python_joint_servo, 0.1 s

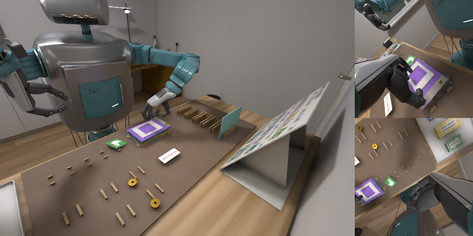R joints 108 69 -67 121 124 -97 136, 390 -204 1012, -24 83 -50, 9 -49 -87, 12, tips 15 33 124, 21 61 125, 4 60 126. L joints 98 38 -81 99 115 -71 -46, 471 81 877, -9 0 -100, 23 97 -2, 35, tips 15 -12 111, 15 -81 112, 6 -43 74. Torso joints 176. Base. Camera 932 -276 1230, -59 62 -52, 71 70 4
right.servo_j([1.888, 1.205, -1.173, 2.113, 2.167, -1.697, 2.372])
right.gripper.move(0.012)
right.move_thumb(0.015, 0.033, 0.124)
right.move_index(0.021, 0.061, 0.125)
right.move_middle(0.004, 0.060, 0.126)
left.servo_j([1.702, 0.668, -1.417, 1.726, 2.011, -1.235, -0.796])
left.gripper.move(0.035)
left.move_thumb(0.015, -0.012, 0.111)
left.move_index(0.015, -0.081, 0.112)
left.move_middle(0.006, -0.043, 0.074)
torso.move(0.176)
base.move(0.000, 0.000, 0.000)

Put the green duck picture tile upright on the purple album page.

right.servo_j([1.889, 1.206, -1.172, 2.113, 2.169, -1.697, 2.372])
right.move_index(0.021, 0.060, 0.125)
right.move_middle(0.004, 0.061, 0.126)
left.servo_j([1.742, 0.493, -1.464, 1.575, 2.071, -1.321, -0.985])
left.move_thumb(0.015, -0.013, 0.111)
left.move_index(0.015, -0.082, 0.112)
